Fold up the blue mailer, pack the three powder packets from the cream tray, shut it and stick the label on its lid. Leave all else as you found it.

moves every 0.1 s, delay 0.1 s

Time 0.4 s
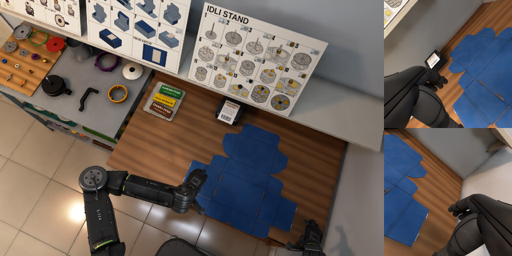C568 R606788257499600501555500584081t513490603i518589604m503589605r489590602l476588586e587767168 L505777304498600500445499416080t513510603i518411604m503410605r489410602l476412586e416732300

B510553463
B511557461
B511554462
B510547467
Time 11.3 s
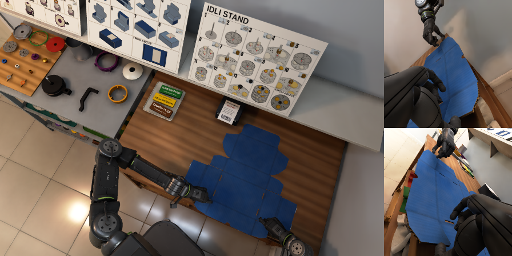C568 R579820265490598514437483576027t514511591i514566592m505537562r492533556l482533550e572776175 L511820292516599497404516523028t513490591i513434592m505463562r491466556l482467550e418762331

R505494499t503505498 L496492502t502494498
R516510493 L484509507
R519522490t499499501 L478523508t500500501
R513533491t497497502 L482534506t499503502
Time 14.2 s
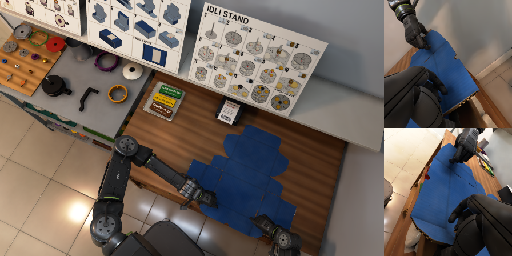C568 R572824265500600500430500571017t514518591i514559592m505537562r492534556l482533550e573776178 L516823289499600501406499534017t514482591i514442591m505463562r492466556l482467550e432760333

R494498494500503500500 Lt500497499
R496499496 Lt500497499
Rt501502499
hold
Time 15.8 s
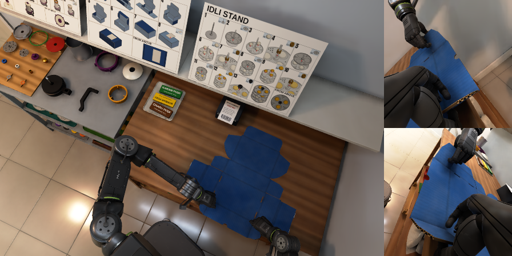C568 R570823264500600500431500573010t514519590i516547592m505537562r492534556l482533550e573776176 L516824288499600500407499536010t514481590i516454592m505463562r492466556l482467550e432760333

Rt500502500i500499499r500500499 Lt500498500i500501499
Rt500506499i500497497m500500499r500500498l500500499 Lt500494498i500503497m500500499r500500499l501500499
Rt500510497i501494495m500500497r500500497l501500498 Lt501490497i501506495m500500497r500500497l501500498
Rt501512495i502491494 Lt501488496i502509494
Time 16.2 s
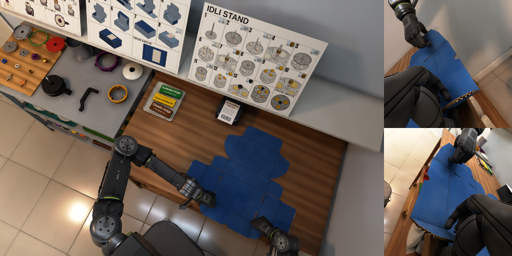C568 R570823263500600500431500573003t514524590i516542589m505537561r492534554l482533549e573776176 L516824288499600500407499536003t514477589i516458589m505463561r492466555l482467549e432760333

Rm500500497r500500498l501501498 Lm500500497l501500498
Rt501509496i501492497m500500497r500500498l501500498 Lt501489496i501508496m500500497r500500498l500500498
Rt502510496r500500498l500500498 Li502509496r500500498
Ri502491496m500500497r500500498l500500498 Lt501489495i502510495m500500497r500500498l500500498
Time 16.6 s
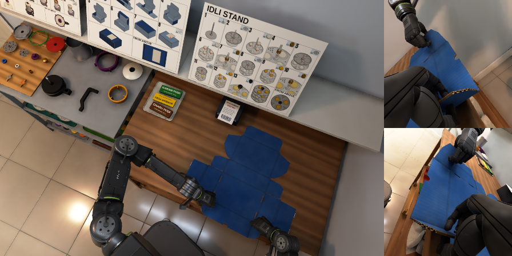C568 R570823264500600500431500573000t514526591i517541589m505537557r492534552l483533547e573776176 L516824288499600500407499536000t514473590i517460589m505463557r492466552l482467546e432760333

Rt502510494r500500498l500500498 Lt501488494i502511493r500500498
Rm500500498r500500498 Lm500500497r500500498l500499498
Ri502491494m500500498r500500498l500500498
Lt502488494m500500498r500500498
Rm500501498r500501498l500501499
R499499500 L498499501
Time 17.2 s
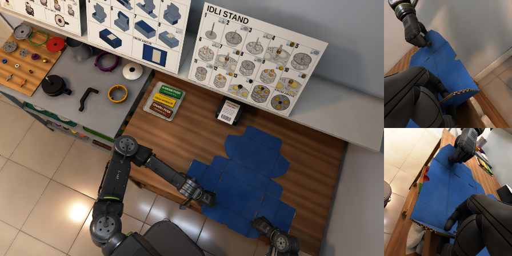C568 R570823264499600500431499573000t514526591i517541590m506537554r492534549l482533544e573776176 L516824288499600500407499536000t514473590i517460590m506463554r492466549l482466544e432760333

R498497500 L497498502m500499499r500499498l500499499
R492496501500502499500 L494497507500502500500
R483496502500504499500r499501499l500501499 L490497516500504500500
R474497504500506500500t501509495i501492496 L485498526501507500500
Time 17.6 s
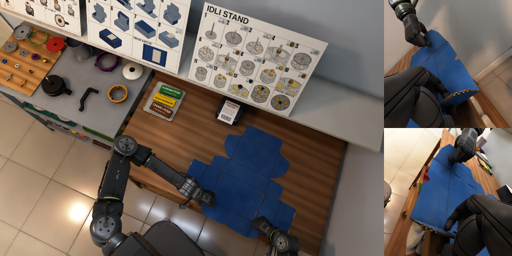C568 R569823264500600500432500573001t514526591i517541590m506538553r492535548l482534543e573776176 L515823290499600500407499537000t514473591i517460590m506462553r492465547l482465543e430758333

R467498505500507500500t501507496i501494497 L482498533501508500500
R463498507500507500500t501508495i501493496 L481499536500509500500r500499500
R461498508500508500500t501510494i501492494 L482499537500509500500
R464499508500507500500i502491494 L484501533500508500500
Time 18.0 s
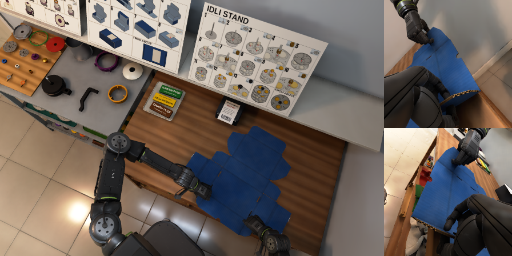C568 R559822266500600500438500578001t514526591i517541590m506538553r491536547l482535543e571778175 L510823300500600501411499545000t514474591i517460590m506462553r492465547l482465543e423753334

R473501507500506500500 L488503525500506500500
R483503504t501506497i501495497 L493504516t501493496i501506496e496497500
Rt500501500i500499500 Lt500499500i500501500
R496501500t500499500i500501500 Lt500501500i500499501
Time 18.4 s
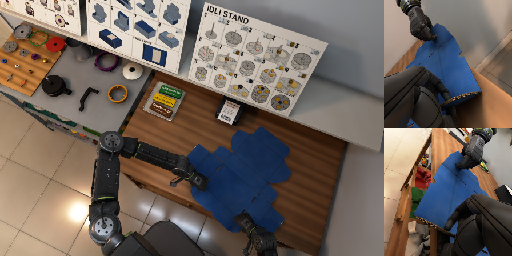C568 R551823268500600500443500582001t514526591i517541589m506538553r491536547l482535543e570780176 L506824308500600500414500551000t514474591i517460589m506462553r492464547l482465543e420751334

Rt500498500i500502501 Lt501502500i500498501
Rt500498499i500503500 Li500497501
Rt500497499i500503500 Lt500502499
Rt499493500i499511501m500499503r500499502l500499501 L499500499t499507500i498489501m500501503r500500501l500500501
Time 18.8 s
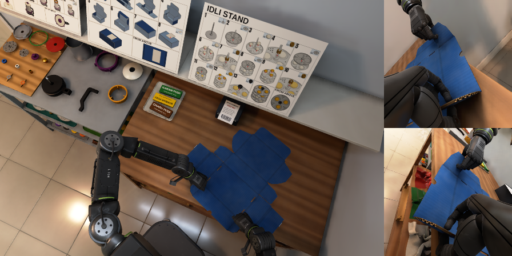C568 R550823268500600500443500582004t514523591i517543590m506538553r491536547l482535543e570780176 L506824309500600500414500551003t514476591i517458591m506462553r492464547l482465543e420751334

Rt500494500i499511501m500500505r500499503l500498504 Lt499508499i498488501m500501506r500500503l500500503
Rt500496499i499509501m500500505l500499503 Lm500502506r500501503l501502504
Ri499504501m500500505r500499505l500500504 Li499495500m500500505r500502506l500501503
Rt499493499i498508501m500499504l501499503 Lt500507499i499492500m500500504l501502503
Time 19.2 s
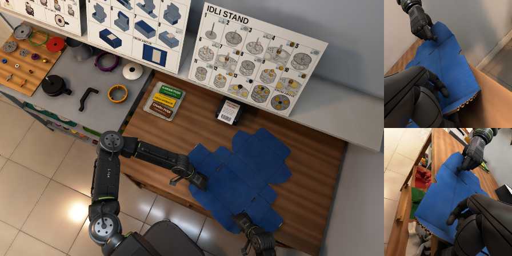C568 R550823268500600500443500582016t514517591i516554591m506538557r491535550l482534546e570780176 L506824308500600500414500551016t513484590i515447592m506464558r492465550l482466546e420751334

Rt498490499i498510500m500499504r500499504l501499503 Lt499510499i499490500r500501504
Rt498490499r500500502l501499502 Lt498510499m500500502l501501502
Rt499493499r500500502
Ri500501500l500500501 Lt500502499l500500501
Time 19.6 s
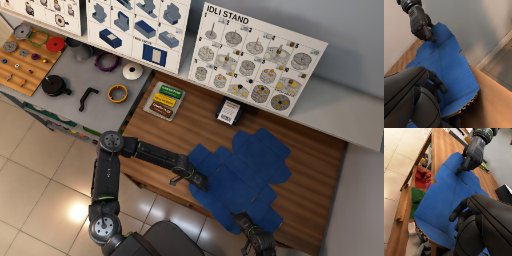C568 R550823268500600500443500582029t512508591i514563591m506537562r491534555l482533549e570780176 L506824308500600500414500551030t512493591i514437592m506464562r492466555l483467549e420751334

Rt500498498 Lt501498499l500500501
Rt500499498 Lt502497500
Rt501500497 Lt501497500
Rt501501497 Lt501498500
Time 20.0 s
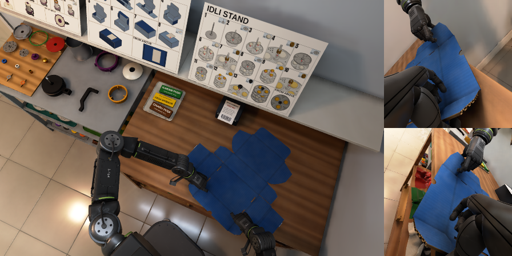C568 R550823268500600500443500582030t512507591i514564591m506537562r491534556l482533550e570780176 L506824308500600500414500551028t513491591i514436592m506464562r492466555l482468550e420751334

Lt500498499
Rt501501497
Rt501500498
hold
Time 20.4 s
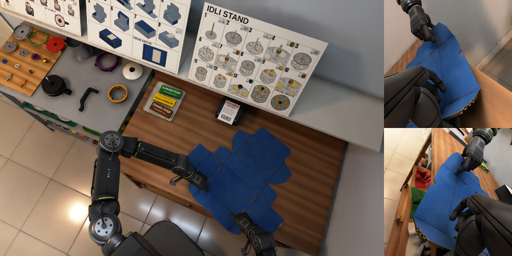C568 R550823268500600500443500582027t513511590i514564591m506537562r491534556l482533550e570780176 L506824308500600500414500551026t513489590i514436592m506464562r492466555l482468550e420751334

hold
R500494499504504503500t500497499i499502500 L500492500498498495500t501503502i500498500
R499488499509508506500t500496499 L502485500496495491500t501504502
R494485504512510508500i500502500 L507481495494494488500
R488486510512510508500t500497499 L513483488494493488500t499501500
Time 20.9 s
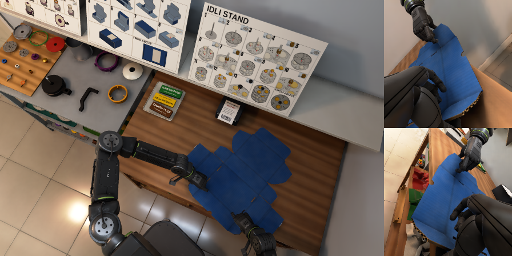C568 R550821268496600505447493585030t513509591i513565591m506537562r491534556l482533550e570780173 L507822309505600498413506549030t514492592i514435592m506464562r492466555l482468550e416751334

R480490518 L521489481495495491500
R475496523505503503500 L526496476
R473507524502501501500 L527508476i499500500
R476518522t501500499 L524518478
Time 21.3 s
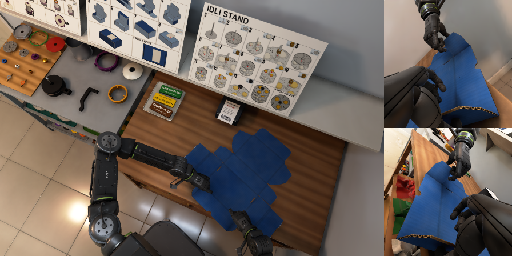C568 R544818274491599515454483587031t513507591i513566591m506537562r491534556l482533550e567784176 L513818303515599494411516543031t513493592i514434592m506464562r492466555l482468550e421754334

R481526516 L517526482e527518497
R487529511 L511529487e520515497
R493525506t501501499 L506523492e513512497
R497516502m500498499
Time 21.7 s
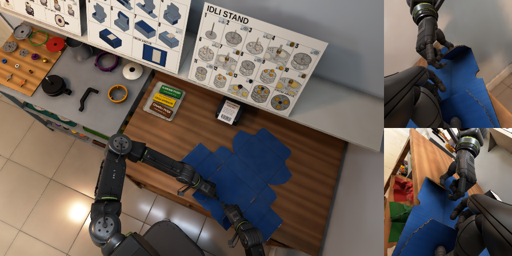C568 R538826280491599514454483587031t513508591i513566591m505537563r491534556l482533550e564789181 L519826297515599493411516543030t513492592i513434592m506464562r492466555l482468550e428759333

R499505500t500500499
R500499498t500500499 L498500500
R507486492 L492488507t500500501
R516471485 L485474515
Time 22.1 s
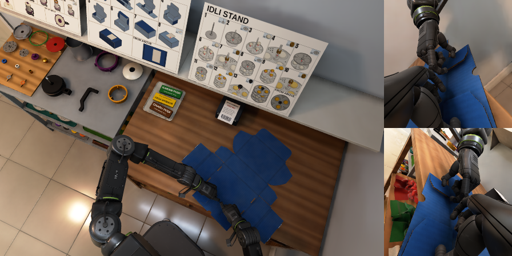C568 R537828280491598515454483587029t513509591i513566591m505536562r491534556l482533550e564789181 L520828297515599494411516543030t512492591i513434592m506464562r492466555l482468550e428759333

R526460476 L476461524
R533458472 L472458530
R541468480t500501500 L480467538t500499499
R548480494t500503500 L494479545t501498499
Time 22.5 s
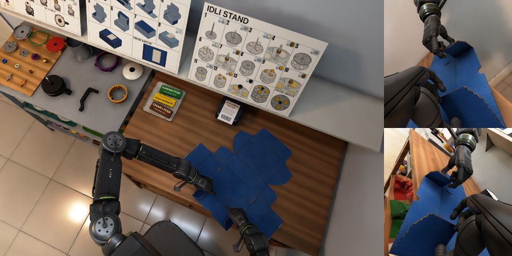C568 R546816273492598515454482587029t513509591i513566591m505536562r491534556l482533550e569780173 L513817305515599494411516543030t512492592i513434592m506464562r492466555l482468550e417751334

R554495513t500504499 L511492553t501496499
R557504526 L522502558t501496499
R558508533t500502500 L529507561
R559508534 L531509561e539515500
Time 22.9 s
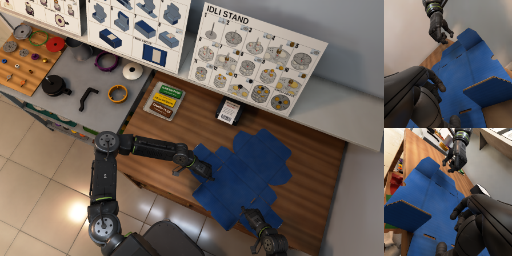C568 R563815277491598515454482587026t513513590i513566591m505536562r491534556l482533550e571779180 L516814322515599493411516543026t513488591i513434592m506464562r492466555l482468550e421753334

R559508534 L532509561
R560508534 L533509561
R560509534 L532509562
R557510533 L530508559
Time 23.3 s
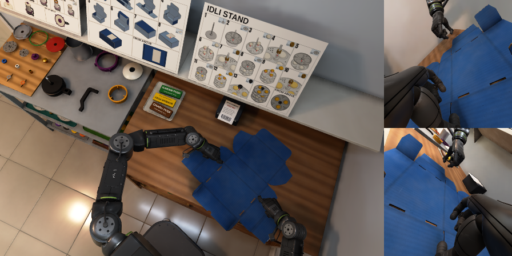C568 R583817288490598515454482587025t513513591i513566591m505536562r491534556l482533550e572779197 L526817343515599492412517544025t513487591i513434592m506464562r492466555l482468550e436759333

R540507523 L520506542
R521504512
hold
hold
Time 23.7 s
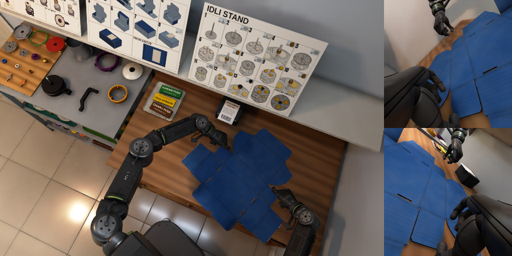C568 R596820296490598515454482587025t513513591i513566591m505536562r491534556l482533550e571776209 L533819356515599492412517543025t513487591i513434592m506464562r492466555l482468550e449761330

L499499499
hold
hold
hold
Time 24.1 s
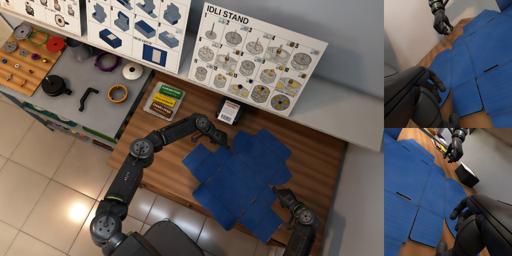C568 R596820296491598515454482587025t513513591i513566591m505536562r491534556l482533550e571776209 L533819356515599493411517543025t513487591i513434592m506464562r492466555l482468550e449761330

hold
hold
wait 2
R494513499500501500500 L503513494500501500500
R490526499500502500500 L505526490500502500500
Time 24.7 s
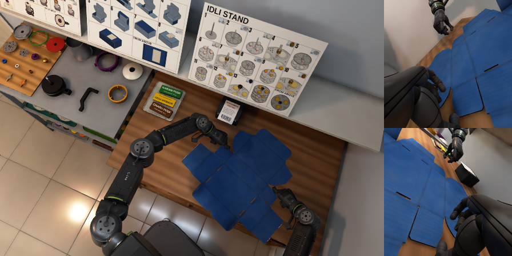C568 R596820296491598515454483587025t513513591i513566591m505536562r491534556l482533550e571776209 L533819356515599493411516543025t513487591i513434592m506464562r492466555l482468550e450761329

R490532500 L506533489
R493527501 L504528492
R494517503 L503517494
R494507504 L502508494
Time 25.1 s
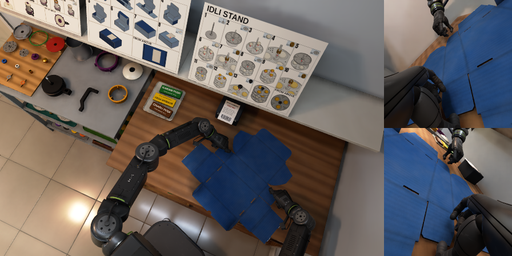C568 R593830296491598515455482588025t513513591i513566591m505536562r491534556l482533550e568780210 L535829354515599493412517545025t513487591i513434592m506464562r492466555l482468550e455766326

R494500504 L503502494
R494499503 L503500493
R496499503
Le504498499
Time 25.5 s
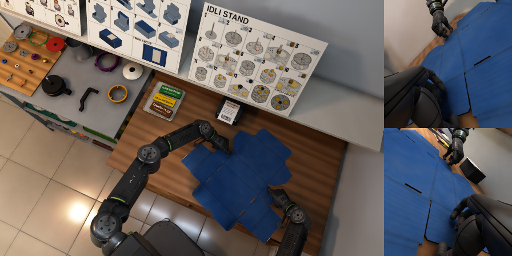C568 R592830297492599515455483588027t512511591i513566591m505536562r491534556l482533550e568780210 L536830352515599493412516545027t512489591i513434592m506464562r492466555l482468550e455767325

Lt502497500
Rt502503499 Lt502496499
Lt503496499
Rt502504499 Lt503495499
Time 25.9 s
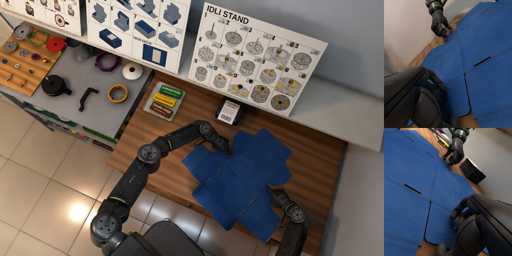C568 R592830297492599515455483588027t512511591i513566591m505536562r491534556l482533550e568780211 L536830352515599494412516545027t512489591i513434592m506464562r492466555l482468550e456766326

Rt503504499
Lt503495499
R497497501t503505498 L502498496t504495499
R497493501 L502494496
R496488502t503505498 L503489495t504494498
R495481503 L503482495
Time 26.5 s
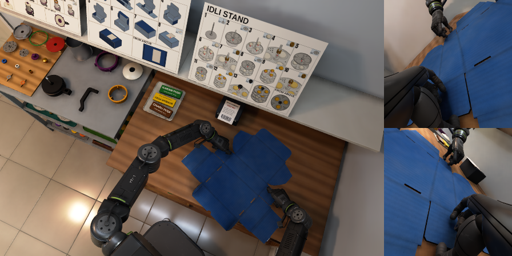C568 R592830297492599515455483588027t513512591i513566591m505536562r491534556l482533550e568779210 L536830353514599493412516545027t513489591i513434592m506464562r492466555l482468550e455765326

R493476506 L505477492500500499500
R490473509t503506497e505490500 L508473489t503493497
R487473512t504506497 L512474485
R484476515 L515476482t504493497
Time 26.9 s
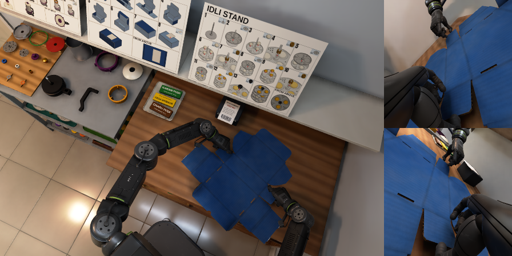C568 R591822299492599515455483588026t514513590i513566591m505536562r491534556l482533550e570777209 L537822351515599494412516545026t513488591i513434592m506464562r492466555l482468550e452761329

R488482510 L511483487
R499491499 L500492498t504496498
R510504488t502499500 L490505508t503499499
R516517482501501500500t499498501 L484518514t499502501
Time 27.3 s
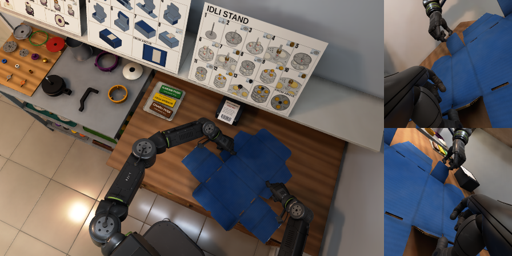C568 R589817301492599515455483588021t517518588i513566591m505536562r491534556l482533550e571776209 L539817349515599494412516545020t517482588i513434592m506464562r492466555l482468550e451760329

R513528484t497496502 L484529512t497504502
R507535491 L490536507t497504502
R498531500501500500500 L499532499500500499500t497503502
R489520509502500501500 L509520490499500498500e517510489
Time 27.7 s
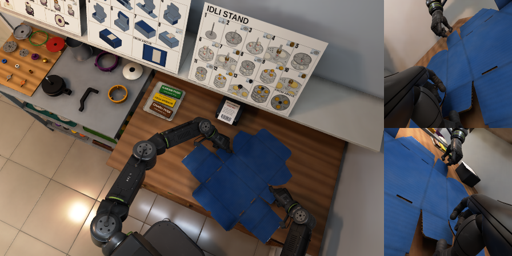C568 R593825297491598516456482588024t514514590i513566591m505536562r491534556l482533550e569779209 L535826353515599493412517545024t514486590i513434592m506464562r492466555l482468550e454765326

R484501514503500501500t499499500 L513501483499500498500
R482481515501500500500 L515481481500500499500
R481469516499500499500 L516468480501500501500
R479466519t501500500 L519466478
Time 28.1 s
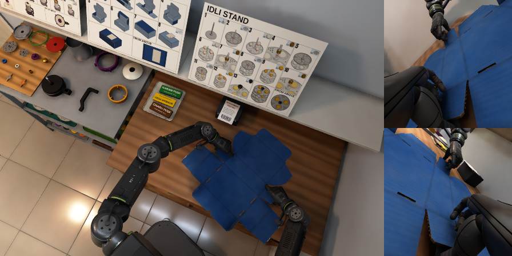C568 R588826301491598517456480587026t513513590i513566591m505536562r491534556l482533550e568779210 L540827348517598493413518545025t513487591i513434592m506464562r492466555l482468550e454764327

R475474524498500499500 L524472474501500502500
R471485528 L527482470t501500499
R469497529 L528495469e521497492
R471511526 L525510471e523504488
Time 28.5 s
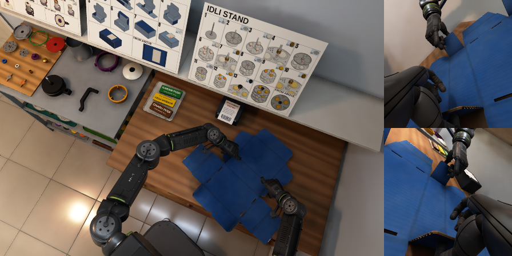C568 R581818309492598515456483588026t514512590i513566591m505536562r491534556l482533550e567777216 L548818340515599493412516545026t513487591i513434592m506464562r492466555l482468550e457760327

R476522521 L520521476t501499499e523511485
R482529514t500501500 L513530483r500500501e521516483
R489528509 L507531490t502499500
R494520505 L502527496t503499500m500503497
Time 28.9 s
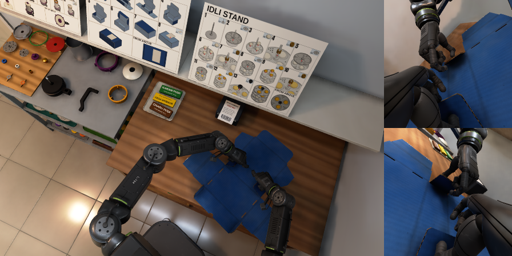C568 R573825315492598515456483588025t514513590i513566591m505536562r491534556l482533550e563780221 L554823333514599494412515546027t513487590i513434592m505461564r492466555l482468550e464763323

hold
Rt499500500
R502492494 L495490502
R510476487 L488475511
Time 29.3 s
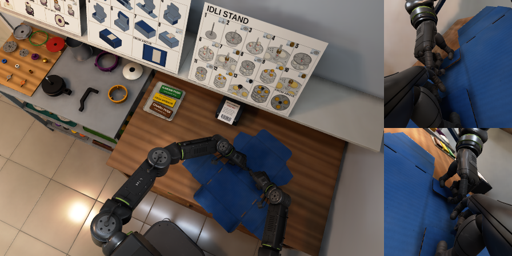C568 R572828317492599515456483588025t513514590i513566591m505536562r491534556l482533550e562781222 L555828332515599493412516545025t515487590i513434592m505464562r492466556l482468550e464765322

R520462477e520487478 L480462520
R528456468e524484471 L471456527
R529463458e523486465 L461463528t498500501
R527475449500499500500 L451476527500501500500
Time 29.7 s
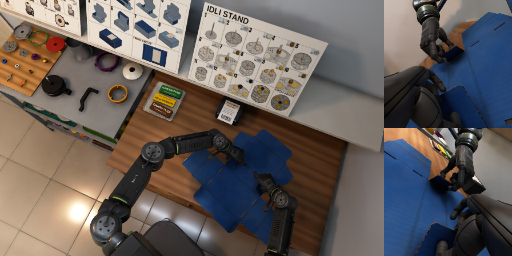C568 R579817310492598516456483588025t513513590i513566591m505536562r491534556l482533550e569777213 L549817339515599494412516545025t515487590i513434592m505464562r492466556l482468550e455758329

R522488440500498500500 L442489523t499500500
R517500433500497501500 L434500518499502500500
R513507429500497501500 L429507514499503500500e441500508
R510511428500497501500 L427511512e443500505
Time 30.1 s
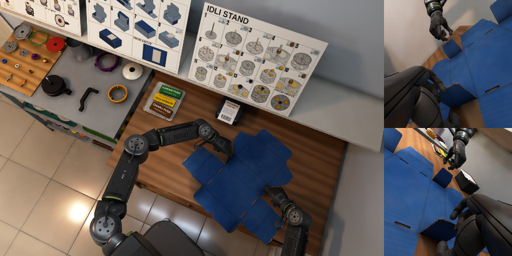C568 R586814291492598516454482587025t513513590i513566591m505536562r491534556l482533550e573777194 L530814347515599494413516546025t513487590i513434592m505464562r492466556l482468550e436757333

R509512427 L426513510500503500500
R510512428499497500500 L427513510500503500500
R509510440 L440511508
R506506462 L462507505
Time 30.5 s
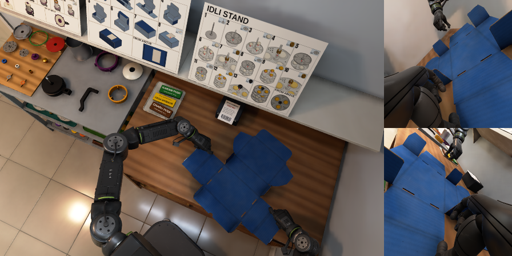C568 R590818268492598516452482586025t513513590i513566591m505536562r491534556l482533550e573776175 L507817350516599494414517549025t514487590i513434592m505464562r492466556l482468550e418757333

R503503482 L482504502499501501500
R501501494500499501500
hold
hold
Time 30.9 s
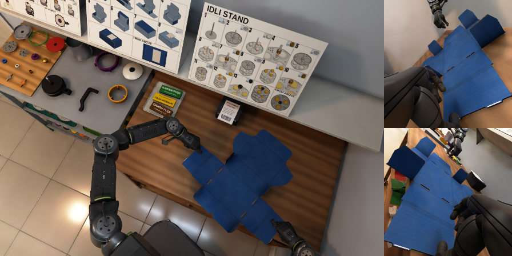C568 R591819261491598515451482585025t513513590i513566591m505536562r491534556l482533550e572775172 L500819351515599493415517549025t514487590i513434592m505464562r492466556l482468550e415757332

R499499499
R499502499 L500501498
R501515500500499500500 L502514492500499500500
R503529500 L504528487500498500500
